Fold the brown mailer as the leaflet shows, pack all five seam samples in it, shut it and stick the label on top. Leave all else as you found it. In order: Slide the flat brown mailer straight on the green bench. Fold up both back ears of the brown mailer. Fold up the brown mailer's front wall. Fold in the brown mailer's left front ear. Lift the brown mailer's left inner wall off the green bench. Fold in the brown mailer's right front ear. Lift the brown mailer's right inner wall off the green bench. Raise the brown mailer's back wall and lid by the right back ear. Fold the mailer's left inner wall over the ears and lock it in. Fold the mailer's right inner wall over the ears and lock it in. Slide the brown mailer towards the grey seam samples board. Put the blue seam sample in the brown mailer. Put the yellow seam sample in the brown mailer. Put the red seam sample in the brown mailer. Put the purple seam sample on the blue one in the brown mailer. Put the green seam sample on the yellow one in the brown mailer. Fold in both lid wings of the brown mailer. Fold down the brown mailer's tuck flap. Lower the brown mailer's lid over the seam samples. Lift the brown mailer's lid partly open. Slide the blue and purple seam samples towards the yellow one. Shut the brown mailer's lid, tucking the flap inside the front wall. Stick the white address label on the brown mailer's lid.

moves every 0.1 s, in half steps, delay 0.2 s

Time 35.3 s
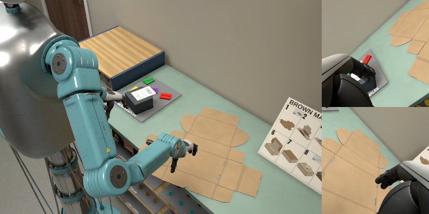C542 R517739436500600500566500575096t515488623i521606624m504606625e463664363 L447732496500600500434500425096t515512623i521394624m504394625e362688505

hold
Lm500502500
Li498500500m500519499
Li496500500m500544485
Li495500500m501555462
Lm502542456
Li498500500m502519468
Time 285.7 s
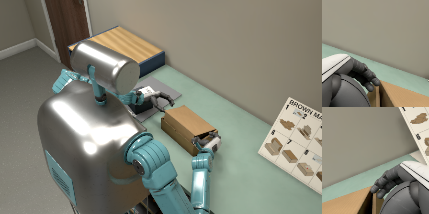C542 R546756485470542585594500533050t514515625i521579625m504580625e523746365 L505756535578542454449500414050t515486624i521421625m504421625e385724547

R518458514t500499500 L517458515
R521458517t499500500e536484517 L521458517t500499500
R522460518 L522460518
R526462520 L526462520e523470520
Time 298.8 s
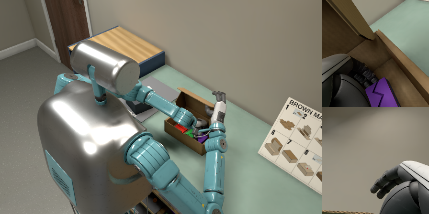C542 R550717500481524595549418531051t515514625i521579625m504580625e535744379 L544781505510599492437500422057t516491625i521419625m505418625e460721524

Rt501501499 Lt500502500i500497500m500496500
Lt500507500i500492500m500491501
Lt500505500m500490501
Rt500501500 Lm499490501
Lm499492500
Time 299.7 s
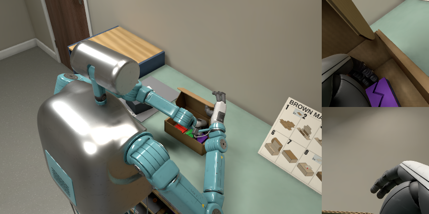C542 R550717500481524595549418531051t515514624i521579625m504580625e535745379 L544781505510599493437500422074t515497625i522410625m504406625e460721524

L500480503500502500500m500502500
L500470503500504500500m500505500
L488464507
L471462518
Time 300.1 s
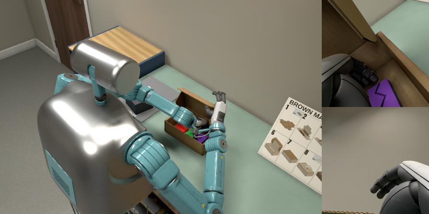C542 R550717500481524595549418531050t515515624i521579625m504580625e535744379 L544779505510599492436500423074t515497624i522410625m504405625e460719526

Rt500501500 L460458523
L459452522e472476545
L462450517e475472540
L463448511
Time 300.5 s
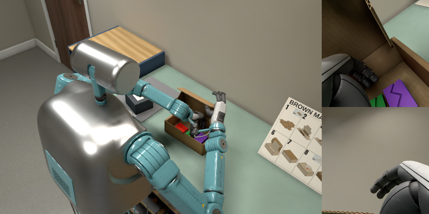C542 R550717500481524595549418531050t515515624i521579625m504580625e535745379 L538770509510599492436500423072t515497624i522410625m504409625e454716534

L458458495
L448478469
L440492448501504502500
L437498438506512501500e494506502
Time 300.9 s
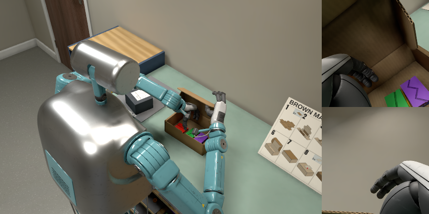C542 R550717500481524595549418531050t515515624i521579625m504580625e535744379 L529760509510599492436501423072t515497625i522410625m504409625e450713540

L437500435509518498500e498502501
Rt501500500 L438500434510524497500
L451500447509522498500
L475502474
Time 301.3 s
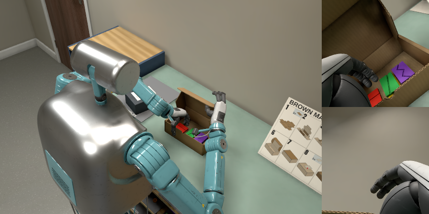C542 R550717500481524595549418531050t515515624i521579625m504580625e535745379 L515759496511599496428505430072t515497625i522410625m504409625e449714540

L495502494
hold
hold
R494516495500492500500t500495500i500506500m500505500 L500504497502508496500t500495500i500507500m501506500
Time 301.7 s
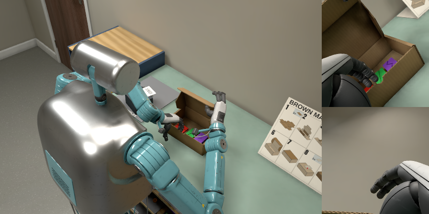C542 R550717500481524595549418531050t515514624i521579625m504580625e535745379 L510759491511599498423507436072t515497625i522410625m504409625e449715539

R489532489500484500500t500487500i500511500m500511500 L501506494507514492500t500489500i500512500m501511500
R486538485500482500500t500483500i500516500m500516500 L501508494510518490500t500489500i500513500m500512500
R486538485500484500500t500486500i500514500m500514500 L501508494509518488500t500489500i500512500m500512500
R487538483500490500500 L499510496507518489500t500490500i500512500m500512500
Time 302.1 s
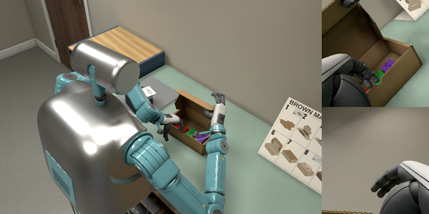C542 R548722498474524593546418534066t515506625i521587626m504587625e536743376 L511760490515599500420512442057t516490625i522418625m504416625e448715540

R488536479e477512483 L499510496507518489500t500491500i500512500m500512500
R500528474 L501508494507516489500t500491500i500512500m500512500
R514522469 L501508494507516489500t500490500i500505500m500510500e493494508
R533514461 L502510496507518489500t499489500i500505500m500505500
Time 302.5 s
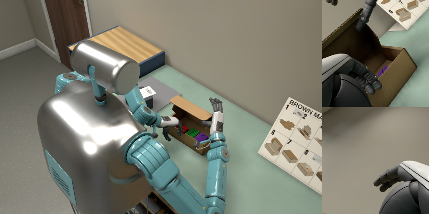C542 R545729494469524592544418537088t515495625i521598626m504598625e533744373 L511762489523597504414522454031t516478625i522433625m504431625e446715542

R544506458 L502508496507518489500t500497499i499503499
R540502467496498508500 L500510497506516488500t501488496i499511497m500505498
R528500481491498517500 L502510499506516488500t500499500i499500500m500501500
R519500495486498524500 L502510499506518488500t500491498i500504499m500503499
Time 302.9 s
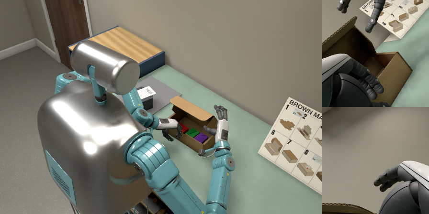C542 R552732486468524592544419537088t515495625i521599626m504598625e534740367 L512764488531595505411531467015t515469624i521440625m504438625e443715544

R511500504484496528500 L503510500506518488500t501486495i500506497m500504498
R508500507482496532500 L503512500503518488500t500502501i500498501m500499501
R508500507480496530500 L503512500503518488500e480498510
R508500507480496530500 L501512502503516488500t499509503i500494502e482498509
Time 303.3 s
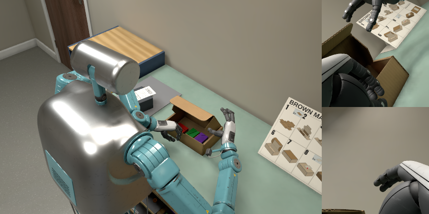C542 R556732485461527588557433547088t515495625i521599626m504598625e540732364 L512766488541591505411541480000t516457621i521446623m504443623e439716546

R509500505482496532500 L503510500502516486500m500499500e482502509
R509500505482496532500 L504512502502518486500
R508500507482496529500 L504512502503518488500
R508500507482496529500 L502512503502516486500
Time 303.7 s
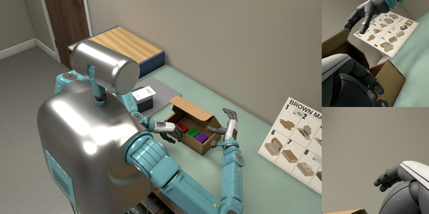C542 R557732486451529582569455557088t515495625i521599626m504598625e548722364 L513768488550587501414550492011t515466624i521440625m504440625e435716548

R509502505480496530500 L503512500502516486500
R509502505480496530500 L504512502501518489500
R509502505480496530500 L504512502501518489500
R508502507480496530500 L501508502501510492500
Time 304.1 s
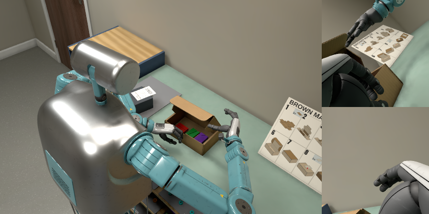C542 R559732487442528577575480563088t515495625i521599626m504598625e554710367 L514771488558581496419558504012t515466624i521440625m504440625e430718549

R508502507482496529500
R508502507483496531500
R508504507482496532500
R508502507480496530500
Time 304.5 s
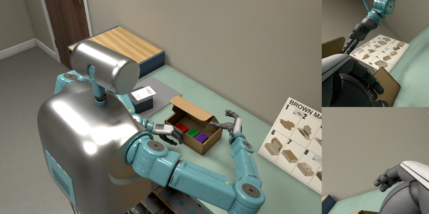C542 R560733489434523572574506567088t515495625i521599626m504598625e559699372 L515772488561579492422562510012t515466624i521440625m504440625e429719549

R506502505480496530500e514446535
R506504505480496530500e512444539 L500500500
R508504507480494530500e511448547
R506504508480494530500e509446554
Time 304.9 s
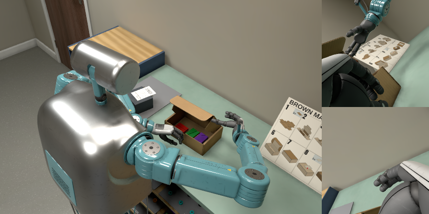C542 R561733490427516567568533566088t515495625i521599626m504598625e562688379 L515772488561579492422562510012t515466624i521440625m504440625e429719549

R506502505482496529500e505440559
R505500504488498517500e501462540
R503500500
hold
